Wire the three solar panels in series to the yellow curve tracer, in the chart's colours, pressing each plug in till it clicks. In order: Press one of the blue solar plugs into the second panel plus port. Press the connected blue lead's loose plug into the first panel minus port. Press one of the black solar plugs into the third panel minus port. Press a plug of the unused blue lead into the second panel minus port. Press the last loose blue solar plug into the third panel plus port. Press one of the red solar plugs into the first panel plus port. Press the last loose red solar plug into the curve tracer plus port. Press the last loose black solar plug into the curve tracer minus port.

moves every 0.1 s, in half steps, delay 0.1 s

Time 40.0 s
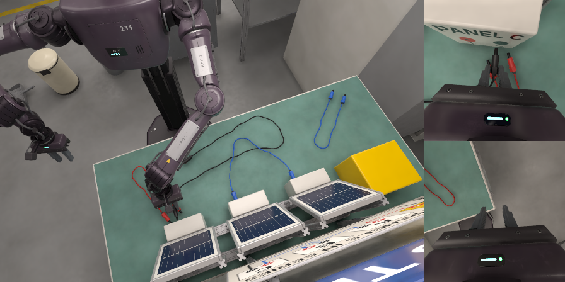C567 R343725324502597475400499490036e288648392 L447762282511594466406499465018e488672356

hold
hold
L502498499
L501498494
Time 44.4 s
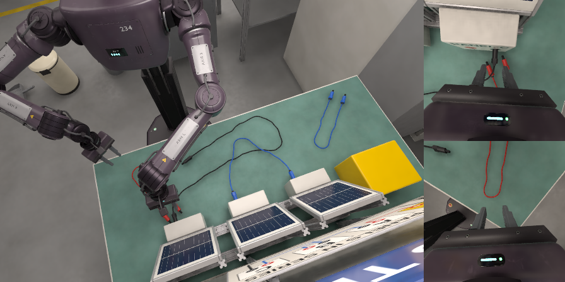C567 R390738329525596485451500413036e302661368 L446746280510594469405499468036e488667355

R590522514499446498500 L496396531506510501500e522448493
R590524514499448498500 L494398532506512501500e518428491
R589522512498448497500 L494398532506512501500e517414494
R587522513500446496500 L495396534506512501500e512408497
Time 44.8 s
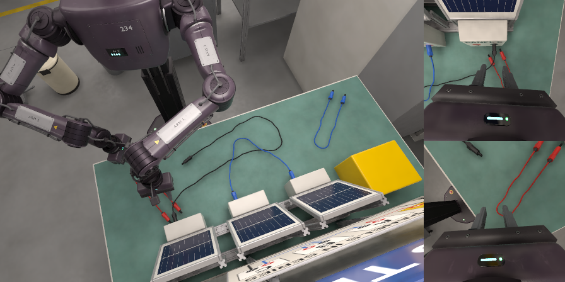C567 R410744332530595497491499400036e316667357 L444723287506595470403499477036e495654353

R586522516501446497500 L497396535504512500500e509400504
R586520516499446498500 L497396535504512500500e504396510
R587522513499446498500 L497396533506512501500e501400516
R583522511501450497500 L495396534506512501500e497406521
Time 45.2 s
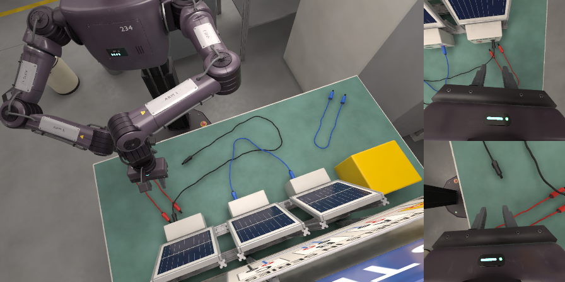C567 R429749335531595510533499406036e334670348 L443701293503596472401499486036e499633355

R566516510501460497500 L495398537507514500500e494408528
R546510509500470500500 L493402540507516500500e492408536
R523506507500484500500 L488406552507520500500e493408545
R506502506 L485412566509526499500e495414551
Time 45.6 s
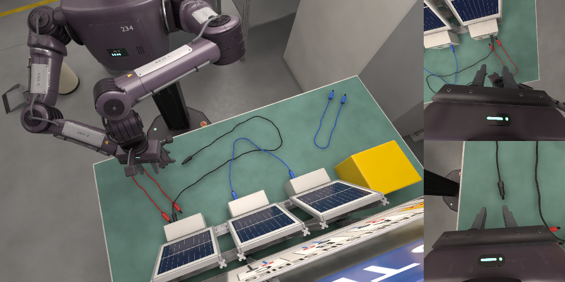C567 R442753337527594519558500419036e353670343 L442679301500597476400499497036e499612362

R499498503499500498500 L485422576511530498500e496422557
R498498501 L486432582512532500500e497426562
L487444584512534500500e494434565
L486454582511534498500e490442563
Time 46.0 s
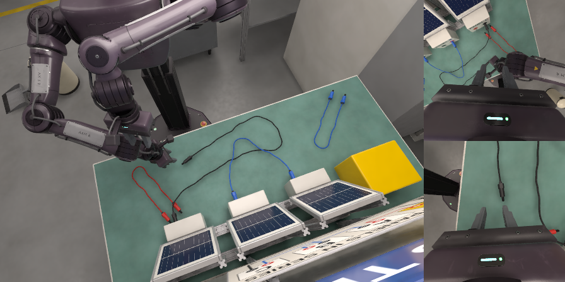C567 R443753337528594519559499419036e354670343 L440664316497598483401499517036e499593375

L489466569511528498500e487456551
L492476550508520497500e492474531
L494488528504510500500e495492510
hold
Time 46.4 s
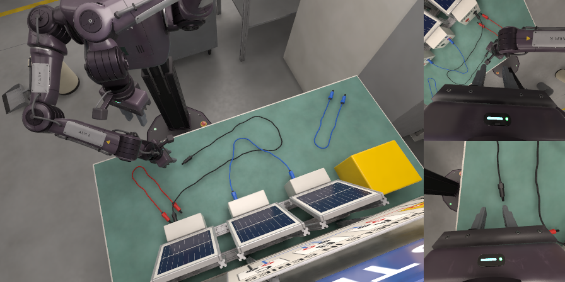C567 R443753337528594519558499419036e354670343 L437656331496599491408499538036e498583387

hold
hold
hold
hold
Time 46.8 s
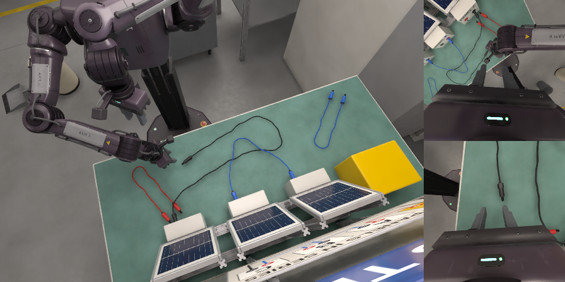C567 R443753337528594519558500419036e354670343 L437656331495600492408499538036e498583388

hold
hold
R498500501 L497498502
hold
R497498502
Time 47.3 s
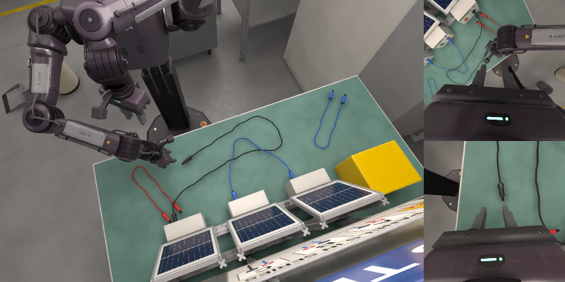C567 R443753337528594519558499419036e354670343 L437656331495600491408499538036e498583388

L498500504
hold
hold
B500501501
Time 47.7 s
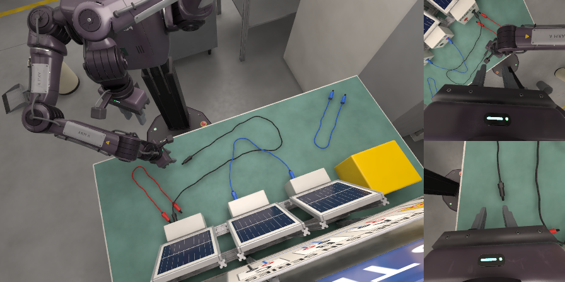C567 R442753337528594519558500419036e354670343 L437656331495600491408499538036e498583387

B500505502
R501500502 B500511505
B500518508
B500523511
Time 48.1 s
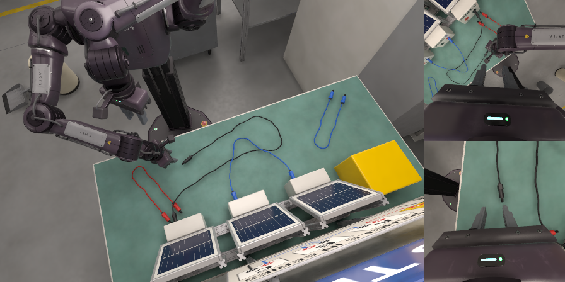C567 R444753337528594520559499419036e357670343 L439656331496600492407499537036e501583388

B500528513
B499534516
B499539518
B499543520
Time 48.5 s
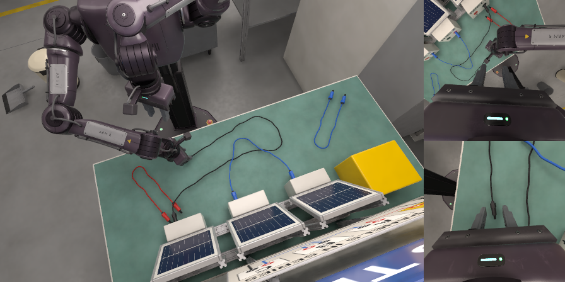C567 R461753340527594521562499422036e373670342 L456656334496600491406499534036e515583393

B499547522
B499550524
B499554525
B499557527
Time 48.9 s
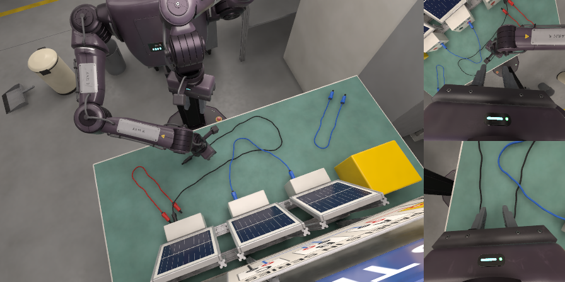C567 R484753345526594522567499425036e400670342 L479656339496600491404499528036e538583403

B499560528
B498561529
B498562529
B498563529
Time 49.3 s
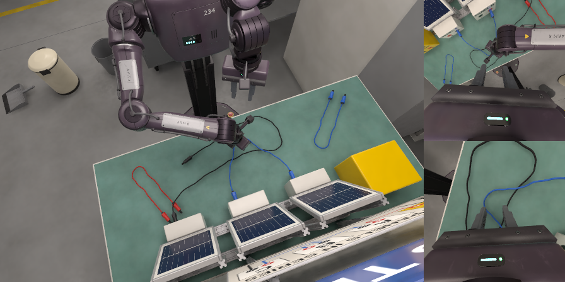C567 R522753356523594525573500432036e434670345 L517656350497600491402499519036e567583417

B499563530
B499563530
B499563529
B498561528
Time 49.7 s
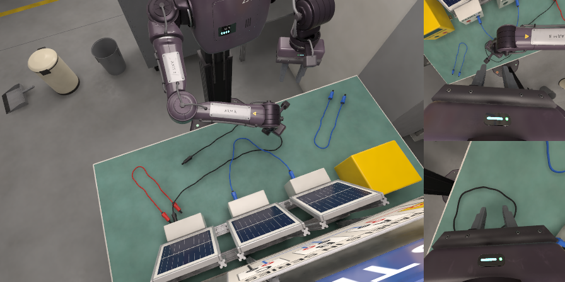C567 R557753371521594527579500439036e470670351 L553656364498600490400499510036e595583435

B498559528
B498556527
B499554525
B499550523
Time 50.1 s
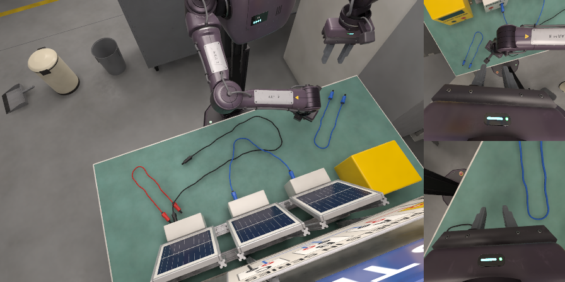C567 R588753387518594528584500446036e503670360 L585656380498600490400498501036e621583455

B499546522
B499542520
B500538517
B500532515
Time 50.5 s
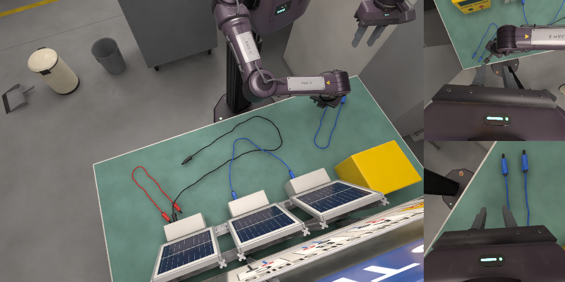C567 R612753402516594529588500452036e529670369 L609656395499600490400498494036e640583472

R496498500 B500527513
B500522510
B500516507
B500510505
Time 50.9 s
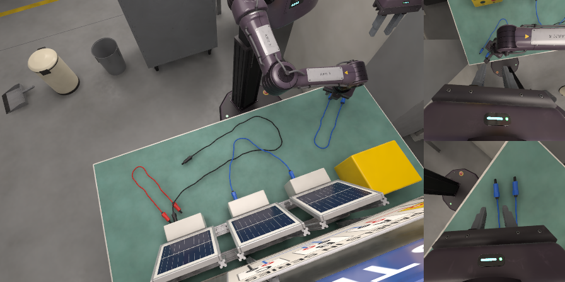C567 R626753412515594530590500456036e544670375 L623656404499599490400498490036e651583482

B500505503
hold
hold
hold
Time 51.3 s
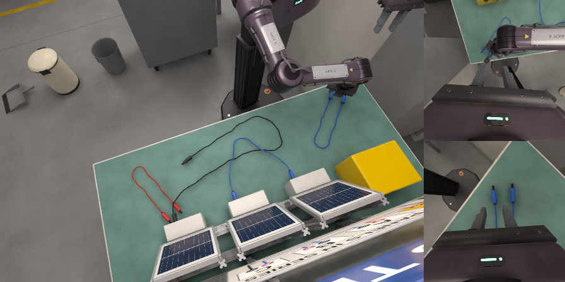C567 R628753414515594530590500457036e548670377 L626656406500600490401499489036e653583485

hold
hold
R503516508
R504538514
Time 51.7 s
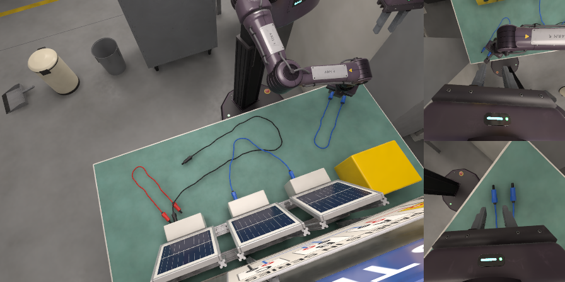C567 R628753414515594530590500457036e548670377 L626656406500600490401499489036e653583485

R507560519
R511570521
R507558519
R503538512
